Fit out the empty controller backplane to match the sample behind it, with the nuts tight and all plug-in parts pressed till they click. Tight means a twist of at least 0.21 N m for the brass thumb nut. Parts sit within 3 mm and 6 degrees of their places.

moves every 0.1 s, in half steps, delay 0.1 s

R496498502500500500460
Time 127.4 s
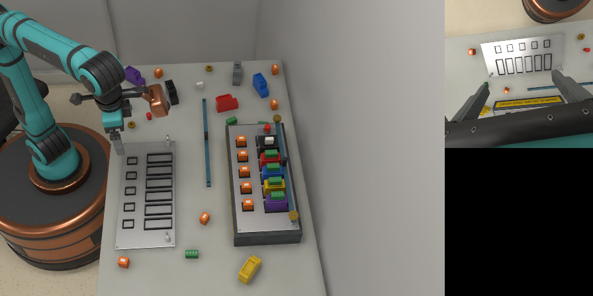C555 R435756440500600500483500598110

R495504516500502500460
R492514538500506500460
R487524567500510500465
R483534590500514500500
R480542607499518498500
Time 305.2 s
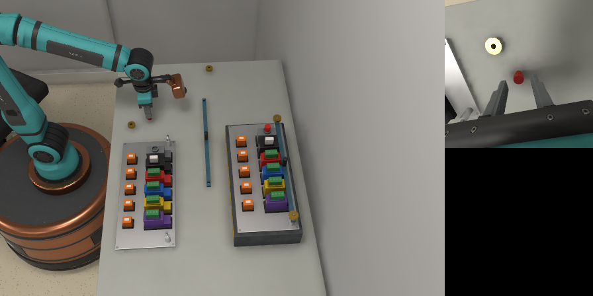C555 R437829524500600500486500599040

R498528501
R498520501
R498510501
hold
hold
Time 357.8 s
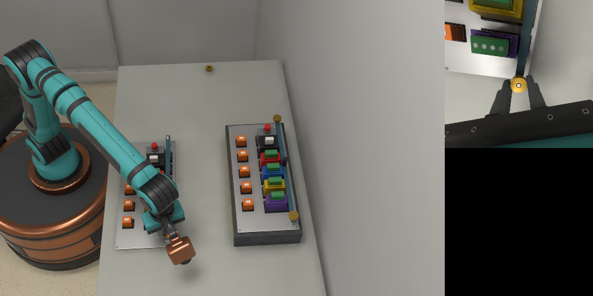C555 R463824401500600500595500532026

R497498504500642500500
R497498504500642500500
R497498504500642500500
R497498504500642500500
R497498504500642500500
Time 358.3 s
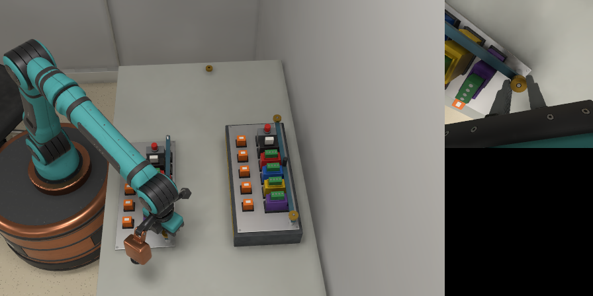C555 R463825401500600500576500435026

R497498504500642500500
R499498503500642500500
R499498503500640500500
R499498503500622500500
R499498503500580500500
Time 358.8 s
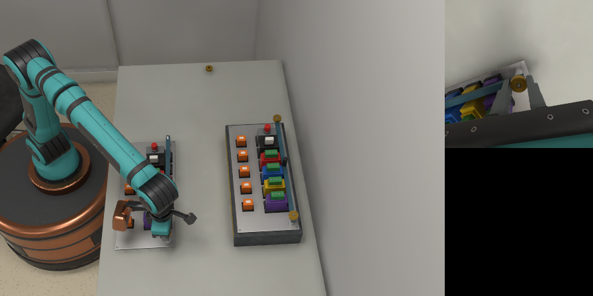C555 R463825401500600500483500402026

hold
hold
hold
hold
R499498503500500500510
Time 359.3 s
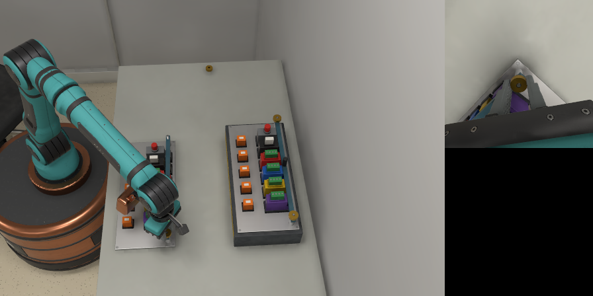C555 R463825401500600500450500414026

hold
hold
hold
R496496502500496500500
R496496502500464500500
R498496501500422500500
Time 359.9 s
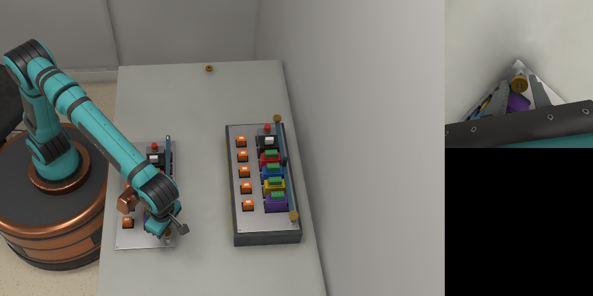C555 R463825402500600500450500413036

R498496501500386500500
R498496501500370500500
R498498501500366500500
R498498501500366500500
R498498501500366500500
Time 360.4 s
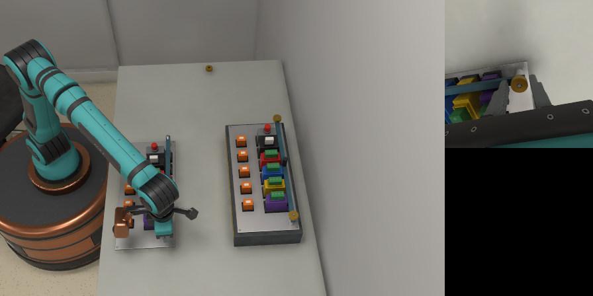C555 R463825402500600500521500402036

R496496502500366500500
R496496502499366498500
R498496501501366497500
R498496501501366497500
R498496501500366500500
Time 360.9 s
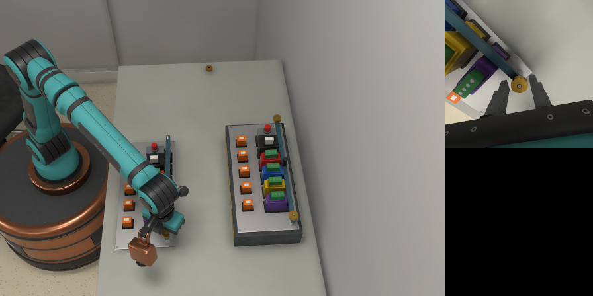C555 R463825401500600500593500463036

R499496503499366498500
R497496504499366498500
R496498502499366498500
R496498502500368500500
R498498501500400500500
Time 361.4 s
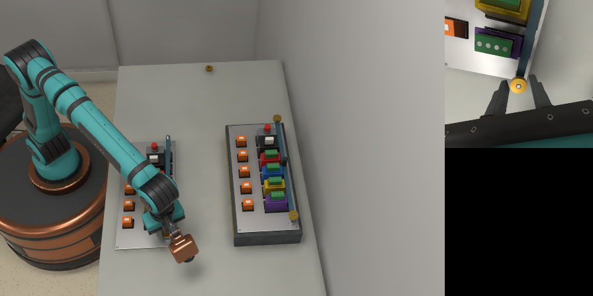C555 R463825402500600500582500557036

R498496501502442499500
hold
hold
hold
hold
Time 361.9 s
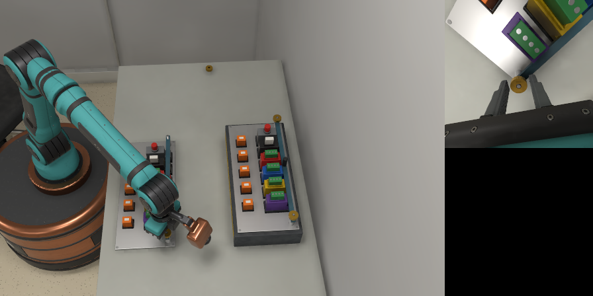C555 R463825401500600501550500587036

R498498501500502500464
hold
hold
hold
R499496503500516500500
R499498503500560500500
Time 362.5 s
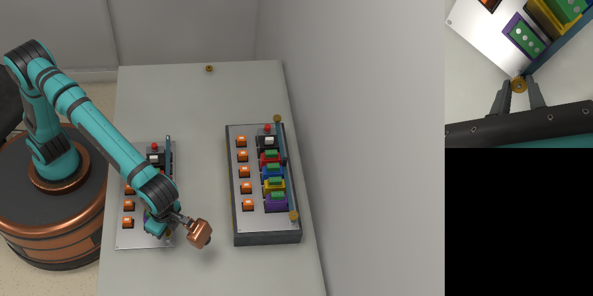C555 R463825401500600501550500586026

R499498503498602501500
R499498503498630501500
R498498501498640501500
R498498501498642501500
R498498501498642501500
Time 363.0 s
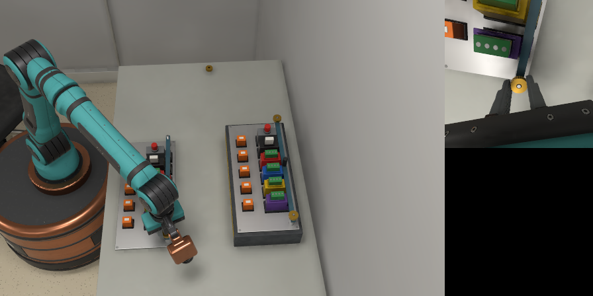C555 R463825401500600501593500536026

R498498501499642503500
R496498502501632502500
R496498502501606502500
R496498502501578502500
R496498502501562502500
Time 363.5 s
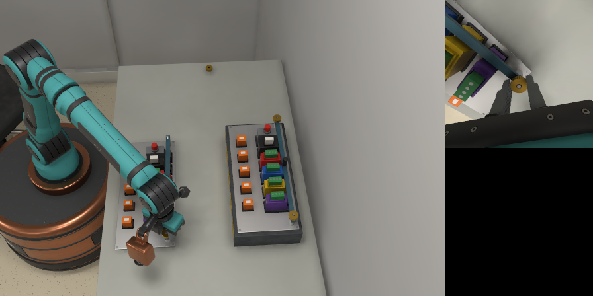C555 R463825401500600500582500443026

R496498502501556502500
R496496502501554502500
R496496502501552502500
R496496502500552500500
R496496502500554500500
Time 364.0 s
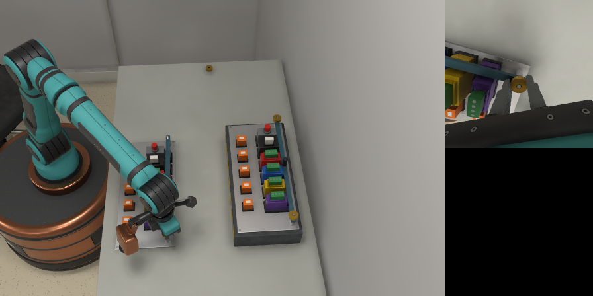C555 R463825401500600500552500414026

R496496502500554500500
R496496502500554500500
R496496502500554500500
R496496502500550500500
R498496501500500500500
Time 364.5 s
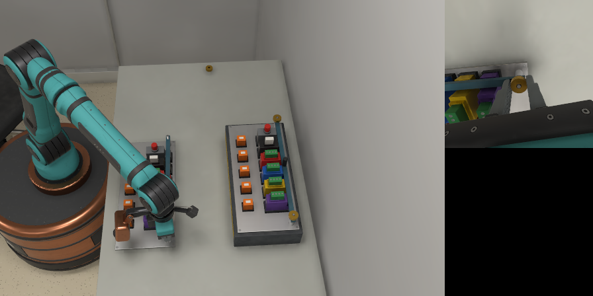C555 R463825401500600500516500401026

hold
hold
hold
hold
R498496501500500500521
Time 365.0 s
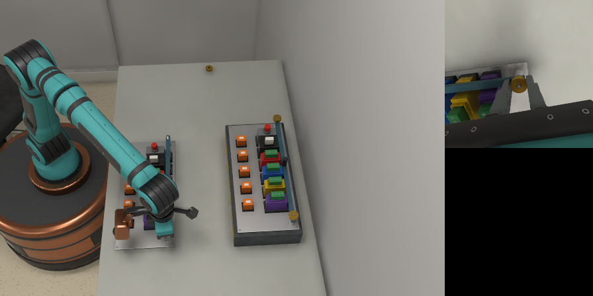C555 R463825401500600500516500401026

hold
hold
hold
hold
R498482505499498498500
R498458510
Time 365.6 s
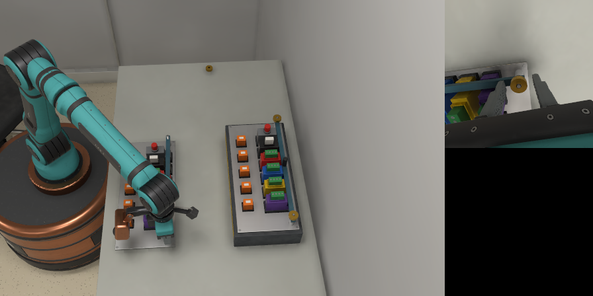C555 R463825401500600500516500401047

R502440530500488500500
R507438562500476500500
R510452591500464500500
R513466610500456500500
R515478618500452500500
